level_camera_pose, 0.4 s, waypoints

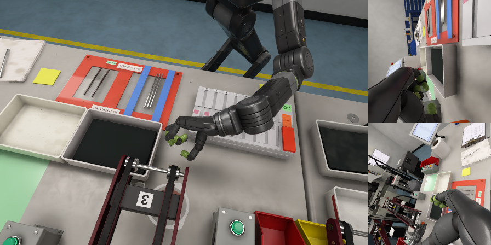R -40 151 709, 25 19 -95, -90 41 -15, 96, tips 15 -12 123, 21 106 124, 4 106 125, -13 107 122, -28 104 102. L 4 527 255, -53 64 -56, 75 4 -66, 16, tips 17 -25 107, 17 -69 108, 6 -44 74, -10 -40 66, -22 -39 59. Camera 641, 5 83 55, 100 -5 0
R490538427525519405410541485096t500500500i500500500m500500500r500500500l500500500 L501632314447564444575504434016t500500500i500500500m500500500r500500500l500500500

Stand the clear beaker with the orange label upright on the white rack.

L511635316446569452584538460016m499500500
